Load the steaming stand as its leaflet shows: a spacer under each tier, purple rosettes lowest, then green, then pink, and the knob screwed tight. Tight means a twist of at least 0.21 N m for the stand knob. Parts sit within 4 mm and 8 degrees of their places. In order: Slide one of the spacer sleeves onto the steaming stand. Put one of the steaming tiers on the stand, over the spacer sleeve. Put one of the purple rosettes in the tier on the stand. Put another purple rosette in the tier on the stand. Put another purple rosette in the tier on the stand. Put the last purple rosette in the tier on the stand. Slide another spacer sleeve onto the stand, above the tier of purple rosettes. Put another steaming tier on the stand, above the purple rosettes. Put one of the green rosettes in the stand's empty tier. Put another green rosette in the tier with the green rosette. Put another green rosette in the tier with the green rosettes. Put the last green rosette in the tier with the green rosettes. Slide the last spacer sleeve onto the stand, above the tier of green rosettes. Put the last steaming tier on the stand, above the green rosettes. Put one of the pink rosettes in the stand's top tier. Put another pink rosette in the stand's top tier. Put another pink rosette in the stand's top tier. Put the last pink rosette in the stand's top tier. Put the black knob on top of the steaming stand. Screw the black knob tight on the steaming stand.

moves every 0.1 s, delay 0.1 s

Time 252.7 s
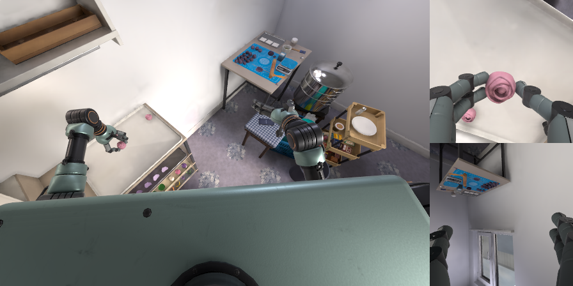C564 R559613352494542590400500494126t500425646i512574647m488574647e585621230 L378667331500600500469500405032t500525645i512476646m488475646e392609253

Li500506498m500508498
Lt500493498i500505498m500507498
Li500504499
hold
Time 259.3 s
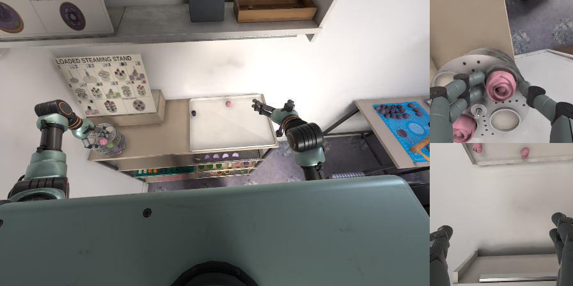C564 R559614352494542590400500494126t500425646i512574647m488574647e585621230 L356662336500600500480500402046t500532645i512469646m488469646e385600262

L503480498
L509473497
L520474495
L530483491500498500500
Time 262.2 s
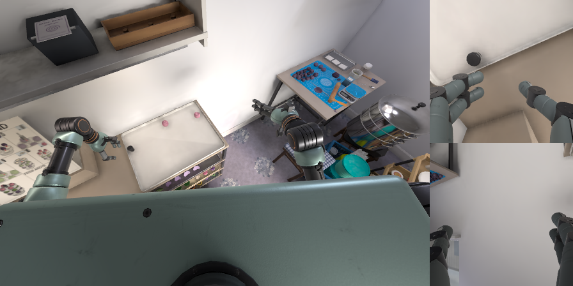C564 R559614352494542590400500494126t500425646i512574647m488574647e585621229 L373667322500600500506500400046t500532645i512469646m488469646e384605243

B525474427
B523477434
B520481444
B517484452
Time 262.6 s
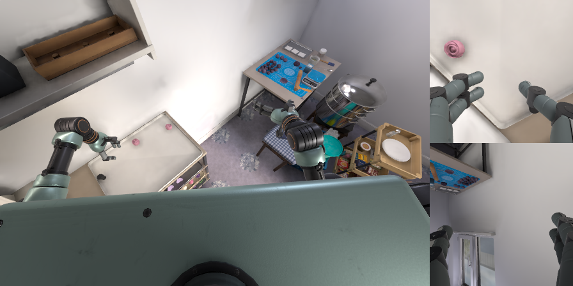C564 R559614352494542590400500494126t500425646i512574647m488574647e585621229 L373667322500600500506500400046t500532645i512469646m488469646e383604243

B513488463
B509492475
B505495486
hold
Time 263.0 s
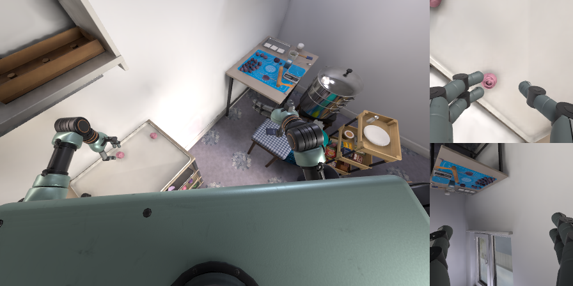C564 R559614352494542590400500494126t500425646i512574647m488574647e584621229 L373667322500600500506500400046t500532645i512469646m488469646e383604242

hold
hold
hold
hold
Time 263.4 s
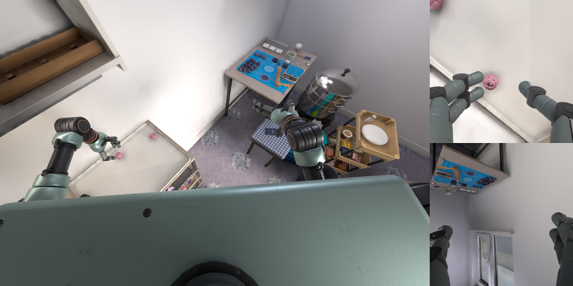C564 R559613352494542590400500494126t500425646i512574647m488574647e585621230 L373667323500600500506500400046t500532645i512469646m488469646e384605244

hold
hold
hold
hold
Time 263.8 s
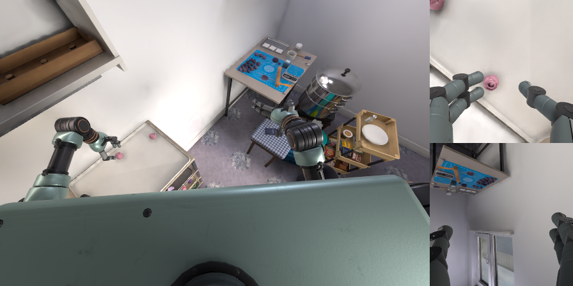C564 R559614352494542590400500494126t500425646i512574647m488574647e585621230 L373667323500600500506500400046t500532645i512469646m488469646e384605244

L493504502
L485509506
L477515509500499500500
L473518511
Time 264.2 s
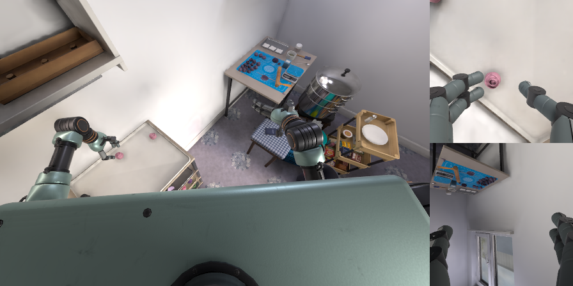C564 R559614352494542590400500494126t500425646i512574647m488574647e585621230 L367671325500600500506500400046t500532645i512469646m488469646e385605248

L476516509500499500500
L483511506500499501500
L491505502
L498501500
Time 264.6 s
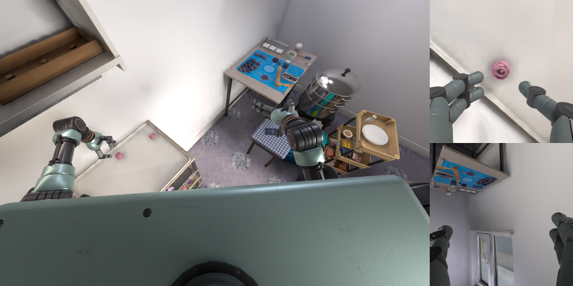C564 R559614352494542590400500494126t500425646i512574647m488574647e585621230 L360677328500600500508500400046t500532645i512469646m488469646e387605254

hold
hold
L501512500t500505500i500496500m500496500
L500526500t500506500i500494500m500494500
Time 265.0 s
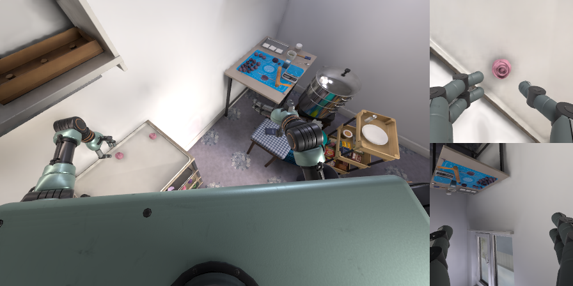C564 R559614352494542590400500494126t500425646i512574647m488574647e585621230 L359678328500600500508500400047t500533645i512468646m488469646e388606256

L501534500
L500533500
L501529500
L501521499
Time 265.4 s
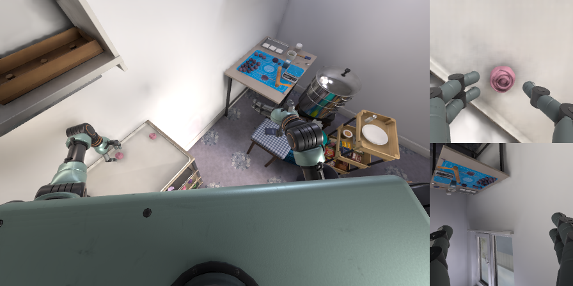C564 R559614352494542590400500494126t500425646i512574647m488574647e585621230 L360692329500600500508500400057t500537645i512463646m488464646e393608261

L501511499
L500503499
hold
hold
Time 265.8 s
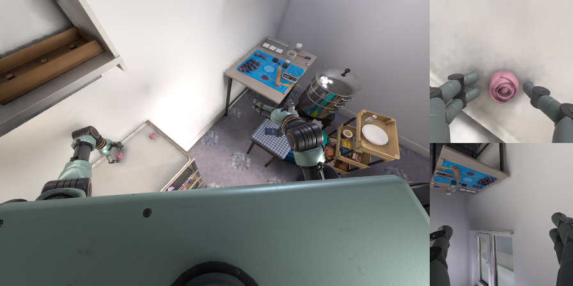C564 R559614352494542590400500494126t500425646i512574647m488574647e585621230 L360695329500600500508500400057t500538645i512463646m488464646e395608263

Lt500492500i500508500m500508500
Lt500488500i500512500m500512500
Lt500488500i500512500m500512500
Lt500498500i500501500m500501500
Lt500495499i500504499m500504499
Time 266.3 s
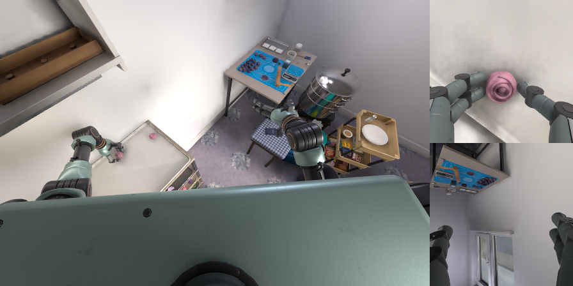C564 R559614352494542590400500494126t500425646i512574647m488574647e585621230 L359695329500600500508500400037t500528645i512473647m488473647e394608263

Lt500491497i500506498m500507498
Lt500488497i500509498m500509498
Lt500490497
L501493499m500509498
L501484499
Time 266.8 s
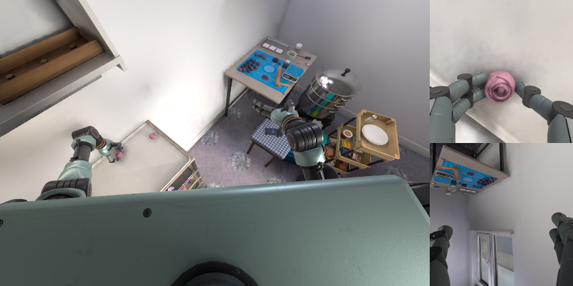C564 R559614352494542590400500494126t500425646i512574647m488574647e585621230 L359695329500600500508500400034t500525645i512475646m488474646e395608263

L502475497501499500500
L505468494501498500500
L513465489500496500500
L521464483500495500500
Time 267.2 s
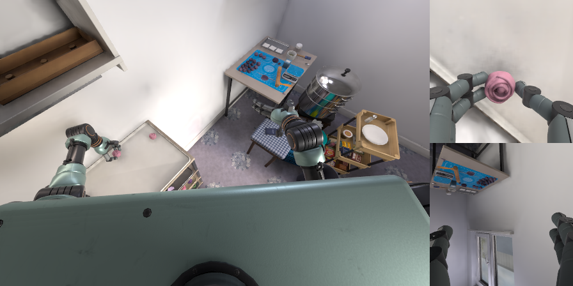C564 R559614352494542590400500494126t500425646i512574647m488574647e585621230 L361685327499600501510501400033t500525645i512475646m488474646e390608253

L527466479500493499500
L530468476500492499500
L527473479499493499500
L520479484499495499500
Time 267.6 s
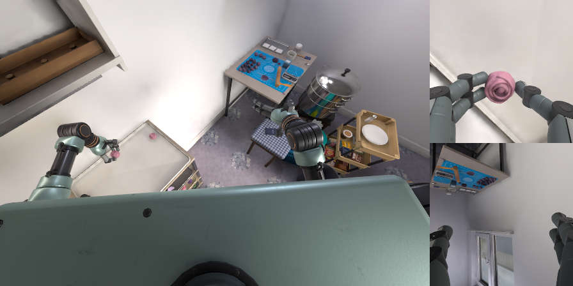C564 R559614352494542590400500494126t500425646i512574647m488574647e585621230 L371671319499600501519501402033t500525645i512475646m488474646e383604239

L512487490
hold
L502498498500499500500
hold
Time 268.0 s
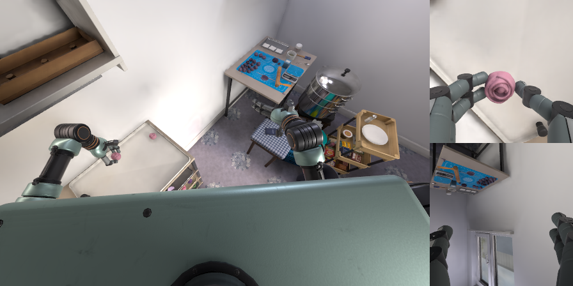C564 R559614353494542590400500494126t500425646i512574647m488574647e585621230 L376667316500600500522500403033t500525645i512475646m488474646e381602237

hold
hold
B500501502
B498503510
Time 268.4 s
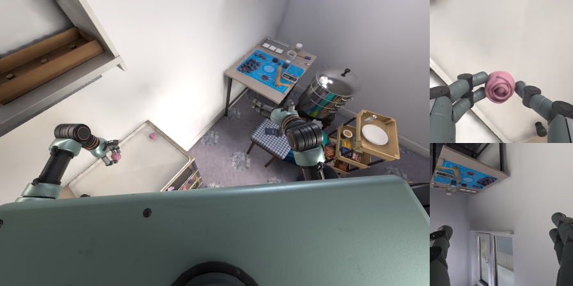C564 R559614352494542590400500494126t500425646i512574647m488574647e585621230 L376667316500600500523500403033t500525645i512475646m488474646e381601236

B496506522
B494510533
B492513544
B490516554
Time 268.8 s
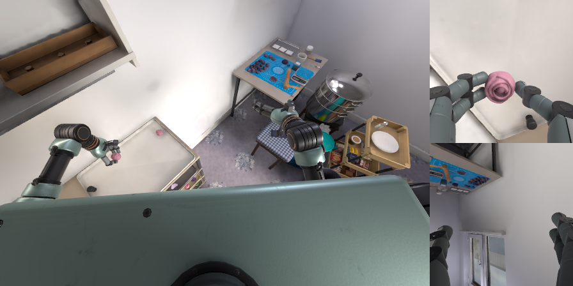C564 R559614352494542590400500494126t500425646i512574647m488574647e584621230 L375667315500600500523500403033t500525645i512475646m488474646e380601236

B488518563
B487520570
B485521577
B484522582
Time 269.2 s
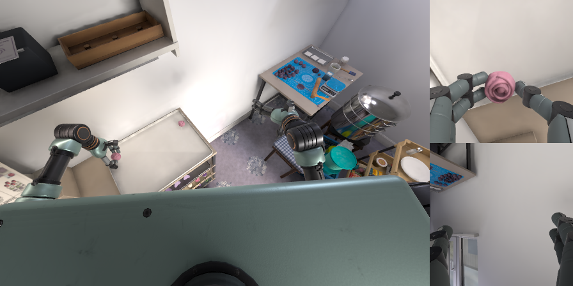C564 R559614352494542590400500494126t500425646i512574647m488574647e585621229 L375667315500600500523500403033t500525645i512475646m488474646e380601236

B484523582
B484523584
B485523582
B485522579
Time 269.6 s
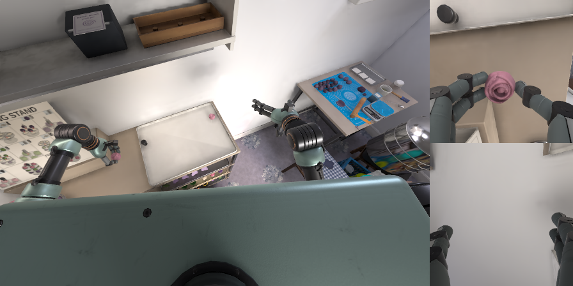C564 R559613352494542590400500494126t500425646i512574647m488574647e585621230 L376667316500600500523500403033t500525645i512475646m488474646e381601236

B486521574
B487519568
L502498499 B489517562
B490515553
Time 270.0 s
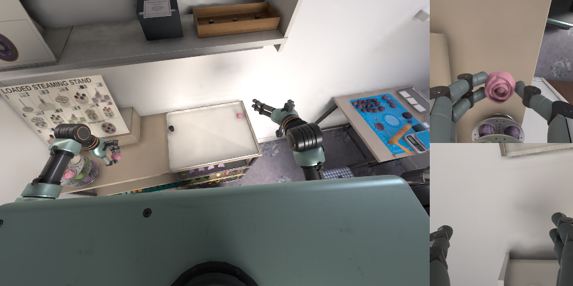C564 R559613352495542590400500494126t500425646i512574647m488574647e585621230 L376667316500600500523500403033t500525645i512475646m488474646e381601237

B492512542
B495509530
B497505519
hold
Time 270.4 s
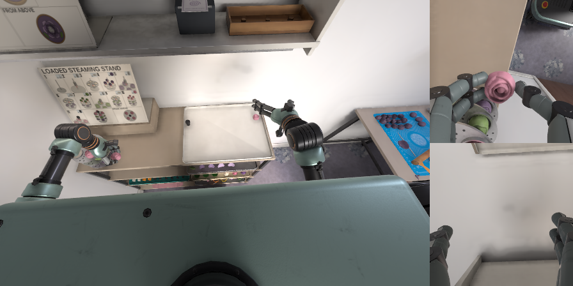C564 R560613353495542590400500494126t500425646i512574647m488574647e586621231 L376667316500600500523500403033t500525645i512475646m488474646e382602237

hold
hold
hold
hold
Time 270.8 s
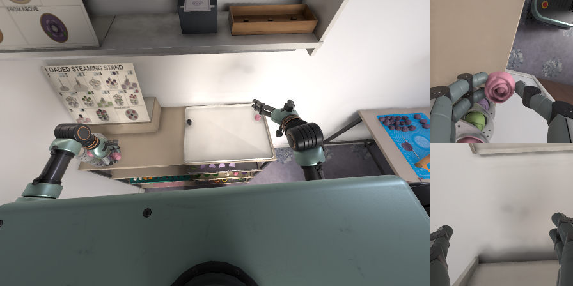C564 R559614352494542590400500494126t500425646i512574647m488574647e584621230 L375667316500600500523500403033t500525645i512475646m488474646e380602236

hold
hold
hold
hold
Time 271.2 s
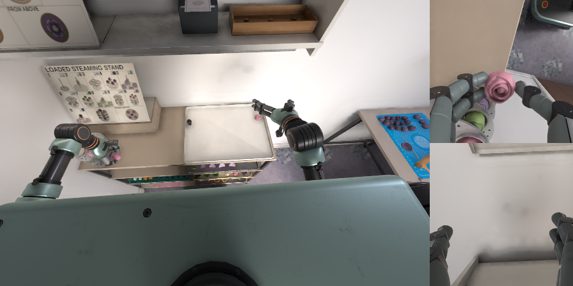C564 R559613352494542590400500494126t500425646i512574647m488574647e585621230 L376667316500600500523500403033t500525645i512475646m488474646e381602237

L501487499
L499475501500499500500
L490467507500496500500
L480468516500493500500
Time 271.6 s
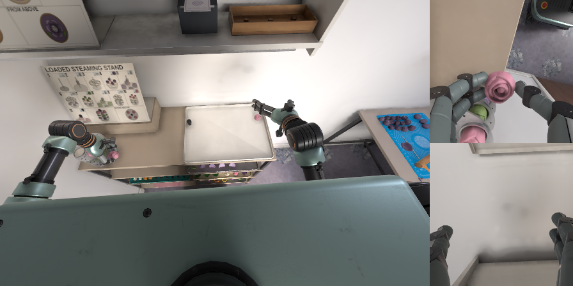C564 R559614352494542590400500494126t500425646i512574647m488574647e585621230 L374659317500600500525500403033t500525645i512475646m488474646e377597237

L469474526500489500500
L462482532500486500500
L459486535500485500500
L461487534500486500500
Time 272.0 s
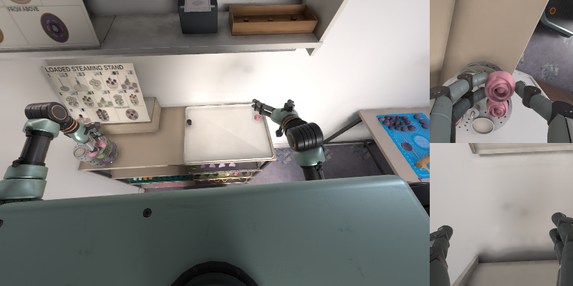C564 R559614352494542590400500494126t500425646i512574647m488574647e585621230 L362652328500600500540500408033t500525645i512475646m488474646e377596248

L468489527500488501500
L477491519501491501500
L488495508
L496497502
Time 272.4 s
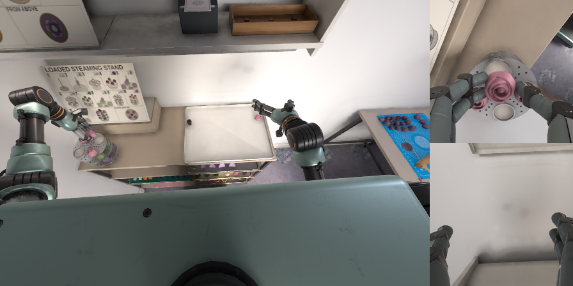C564 R559614352494542590400500494126t500425646i512574647m488574647e585621230 L350648338501600500553500415033t500525645i512475646m488474646e381595264

L501498499500500501500
L501498499
L501500499500500501500
L501510499
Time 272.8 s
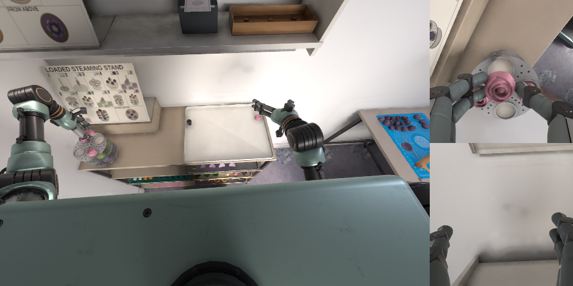C564 R559614352494542590400500494126t500425646i512574647m488574647e585621230 L349648339500600500554500416033t500525645i512475646m488474646e381594266

L502520498
L501525497
L501525497
L501519498
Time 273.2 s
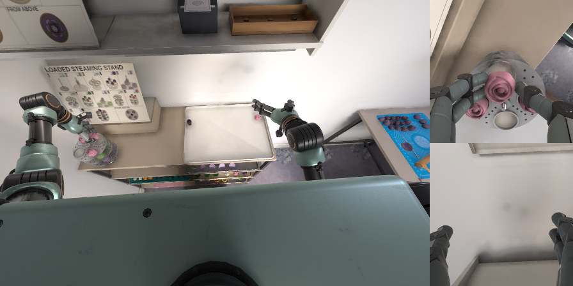C564 R559614352494542590400500494126t500425646i512574647m488574647e585621230 L349656338500600500554500416033t500525645i512475646m488474646e383596266

L501512499
L501505500
hold
hold
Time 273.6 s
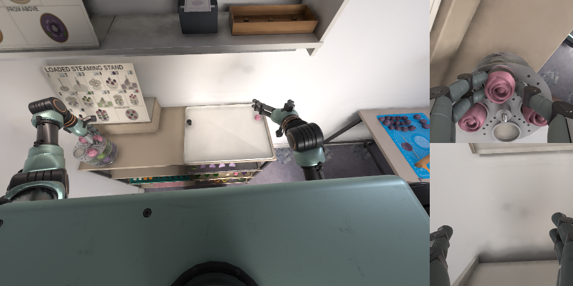C564 R559614352494542590400500494126t500425646i512574647m488574647e585621230 L349661338500600500554500416033t500525645i512475646m488474646e385598267

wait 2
Lt500493498i500506499m500506499
Lt500498500i500502500m500502500
Lt500501500i500499500m500499500
Lt500502500i500498500m500498500
Lt500503500i500497500m500497500
